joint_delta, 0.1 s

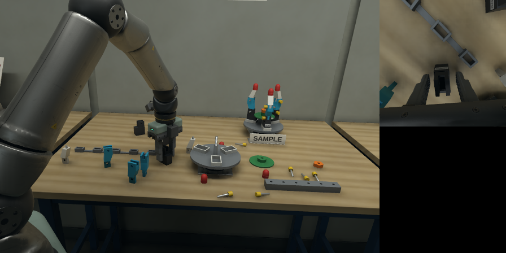R joints -6 32 18 102 -12 48 -65, 528 170 30, 0 0 -100, 100 8 0, 44. Torso joints 461. Base. Camera 19 -498 465, 63 68 -37, 74 -67 3

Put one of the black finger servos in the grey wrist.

R499501499502499497502500
